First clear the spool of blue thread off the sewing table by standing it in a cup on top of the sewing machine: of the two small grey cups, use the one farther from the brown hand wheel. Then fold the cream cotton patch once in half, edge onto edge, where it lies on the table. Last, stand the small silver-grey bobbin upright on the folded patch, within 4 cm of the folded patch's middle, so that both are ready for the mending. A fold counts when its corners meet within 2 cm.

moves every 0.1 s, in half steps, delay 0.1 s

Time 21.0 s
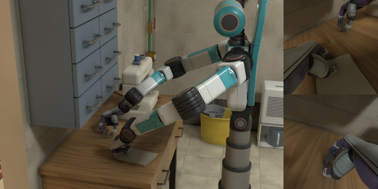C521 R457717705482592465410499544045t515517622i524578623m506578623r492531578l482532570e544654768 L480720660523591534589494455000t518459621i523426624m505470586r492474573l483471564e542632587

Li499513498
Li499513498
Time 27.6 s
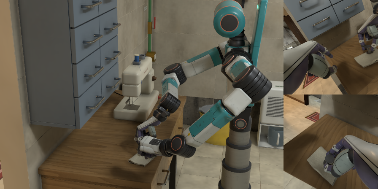C521 R503708650498594465402506520021t514527622i524562623m506564623r492528564l483531556e542657743 L503693604469585543578548460002t517462622i521420623m505471585r492474573l483471564e590607567

hold
hold
hold
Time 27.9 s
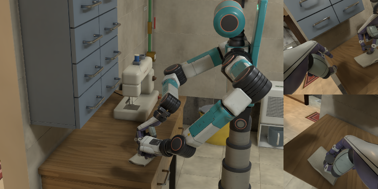C521 R503708650498594465402506520021t514527622i524562623m506564623r492528564l483531556e542657743 L503693604469585543578548460002t517462622i521420623m505471585r492474573l483471564e590607567

hold
R502500500
R501500502
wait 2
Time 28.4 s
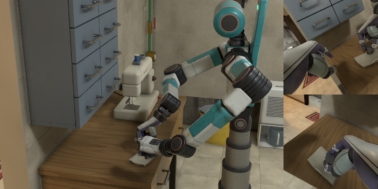C521 R503708650498594465402506520021t514527622i524562623m506564623r492528564l483531556e542657744 L503693604469585543578548460002t517462622i521420623m505471585r492474573l483471564e590607567

hold
R502510499501500502500e507512496
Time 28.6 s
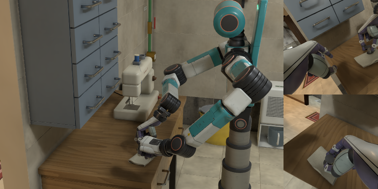C521 R503708650498594465402506520021t514527622i524562623m506564623r492528564l483531556e542657744 L503693604469585543578548460002t517462622i521420623m505471585r492474573l483471564e590607567

R503520497502500507500e514524495
R503522497e514526495
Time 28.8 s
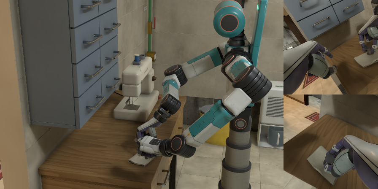C521 R503711650496594466402503520021t514527622i524562623m506564623r492528564l483531556e544660743 L503693604469585543578548460002t517462622i521420623m505471585r492474573l483471564e590607567

R502518499e513524499
R500510500
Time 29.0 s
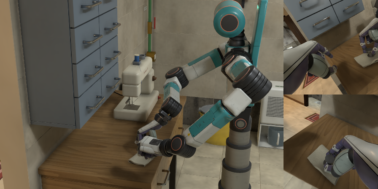C521 R504713649495594466402503520021t514527622i524562623m506564623r492528564l483531556e545662742 L503693604469585543578548460002t517462622i521420623m505471585r492474573l483471564e590607567

hold
hold
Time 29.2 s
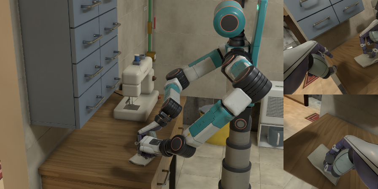C521 R504713649495594466402502520021t514527622i524562623m506564623r492528564l483531556e545663742 L503693604469585543578548460002t517462622i521420623m505471585r492474573l483471564e590607567

hold
Rt501507498i499497499m500499499r500500499l500500501
Rt499500500i500499500m500499500r500500499l499500500
Rt500499500i500501500m500501500r499500500l501500500
Rr499500500l501500500
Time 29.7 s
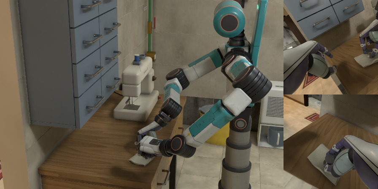C521 R504713649495594466402502520023t513525622i524562623m506564623r492528564l482531556e545663742 L503693604469585543578548460002t517462622i521420623m505471585r492474573l483471564e590607567

Rt501500500i500502500m500502500r500500501l501500500
Rt501499500r501500500
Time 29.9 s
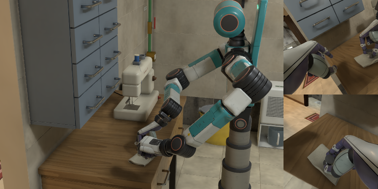C521 R504713649495594466402502520025t514525622i524563623m506565623r492528565l483531556e545663742 L503693604469585543578548460002t517462622i521420623m505471585r492474573l483471564e590607567

Rt500495500i500508501m500505500l500500501
Rt500493499i500513500m500508500r500500503l500499505
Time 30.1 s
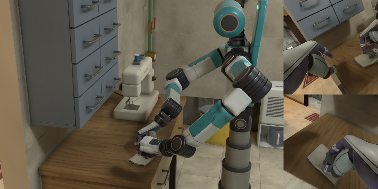C521 R504713649495594466402502520026t514524622i524564623m506566623r492528565l483531556e545663742 L503693604469585543578548460002t517462622i521420623m505471585r492474573l483471564e590607567

Rt501491499i500513500m500511500r499502507l500500509
Ri500511499m500509500r499502509l500499508
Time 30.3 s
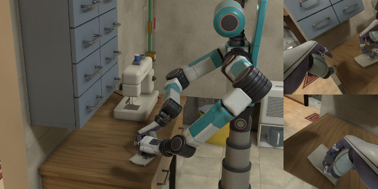C521 R504713649495594466402502520038t514520622i524573624m506572623r492528567l483531559e545663742 L503693604469585543578548460002t517462622i521420623m505471585r492474573l483471564e590607567

Rt501497500r499501506l500501508
Ri500501499r500501504
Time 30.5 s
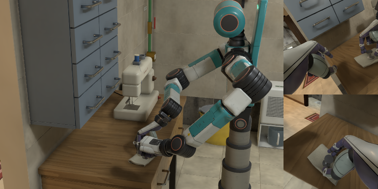C521 R504713649495594466402502520048t515516621i524579624m506578623r492530573l483530564e545663742 L503693604469585543578548460002t517462622i521420623m505471585r492474573l483471564e590607567

Rr500501503l500502504
Rr500501502l500502504
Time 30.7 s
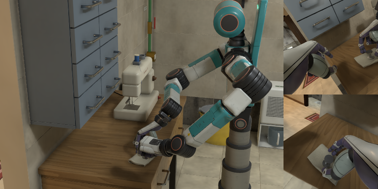C521 R504713649495594466402502520049t515516622i524580623m506579623r492531577l482532568e545663742 L503693604469585543578548460002t517462622i521420623m505471585r492474573l483471564e590607567

Rl500501502
Rr500500501l500500502
hold
Rl500500501
R501494502
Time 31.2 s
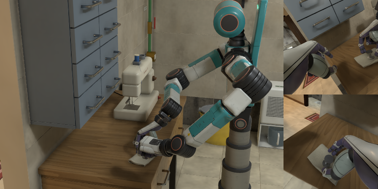C521 R504713649495594466402502520049t515516622i524579623m506579623r492531579l482532570e545663742 L503693604469585543578548460002t517462622i521420623m505471585r492474573l483471564e590607567

R502482507
R503468513
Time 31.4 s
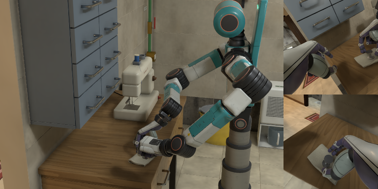C521 R504712650495594466402502520049t515516622i524579623m506579623r492531579l482532570e545662743 L503693604469585543578548460002t517462622i521420623m505471585r492474573l483471564e590607567

R506456518
R516448529
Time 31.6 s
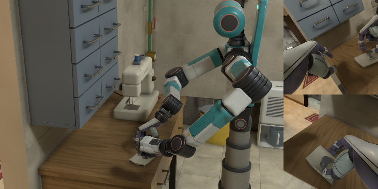C521 R504707652495594466402502520049t515516622i524579623m506579623r492531579l482532570e544660746 L503693604469585543578548460002t517462622i521420623m505471585r492474573l483471564e590607567

R531444541
R541442549e498488551
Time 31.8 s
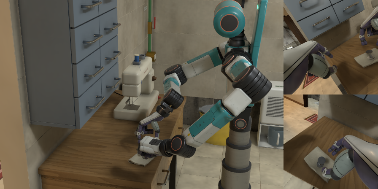C521 R508701657495594466402502520049t515516622i524579623m506579623r492531579l482532570e543658750 L503693604469585543578548460002t517462622i521420623m505471585r492474573l483471564e590607567

R547440553
R545444550e492472549
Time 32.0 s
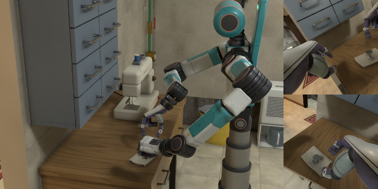C521 R513694662495594465402502520049t515516622i524579623m506579623r492531579l482532570e543656756 L503693604469585543578548460002t517462622i521420623m505471585r492474573l483471564e590607567

R540450547e487454544
R532460537e489462534
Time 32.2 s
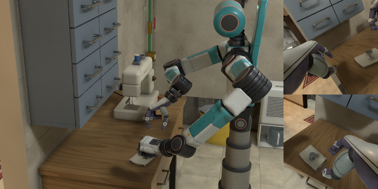C521 R517689668495594465402502521049t515516622i524579623m506579623r492531579l482532570e541652761 L503693604469585543578548460002t517462622i521420623m505471585r492474573l483471564e590607567

R523472524
R513484514
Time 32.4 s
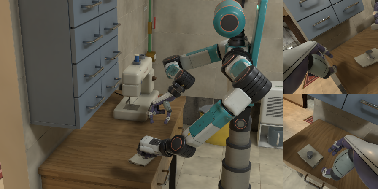C521 R520685671495594466402502521049t515516622i524579623m506579623r492531579l482532570e541649764 L503693604469585543578548460002t517462622i521420623m505471585r492474573l483471564e590607567

hold
hold
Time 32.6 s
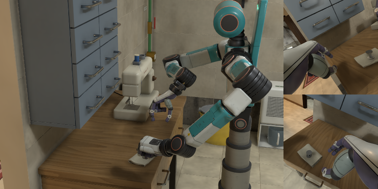C521 R520684671495594466402502520049t515516622i524579623m506579623r492531579l482532570e541649764 L503693604469585543578548460002t517462622i521420623m505471585r492474573l483471564e590607567

hold
hold
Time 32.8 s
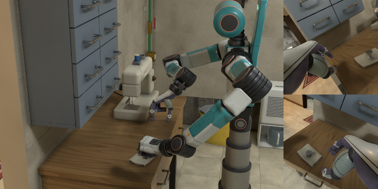C521 R520684671495594466402502520049t515516622i524579623m506579623r492531579l482532570e541649764 L503693604469585543578548460002t517462622i521420623m505471585r492474573l483471564e590607567

R502500500
hold
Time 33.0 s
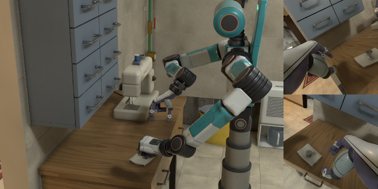C521 R520685671495594466402502520049t515516622i524579623m506579623r492531579l482532570e541649764 L503693604469585543578548460002t517462622i521420623m505471585r492474573l483471564e590607567

hold
hold
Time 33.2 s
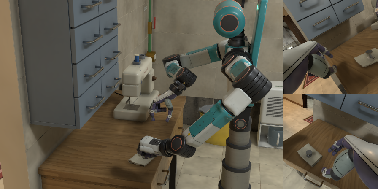C521 R520685671495594466402502520049t515516622i524579623m506579623r492531579l482532570e541649764 L503693604469585543578548460002t517462622i521420623m505471585r492474573l483471564e590607567

hold
